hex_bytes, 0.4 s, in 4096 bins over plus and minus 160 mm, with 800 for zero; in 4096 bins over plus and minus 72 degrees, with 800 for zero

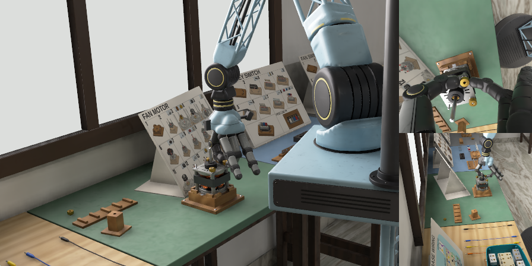R 48 605 1684, 0 100 0, 47 0 -88, 17, tips 0 -23 158, 30 121 161, 0 17 160, -30 121 161. Base. Camera 1524, -2 29 96, 100 6 0

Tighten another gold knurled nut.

8008007FE7FF8009DBFF680083A7EE80075A87F8007A27E180075A886800800800
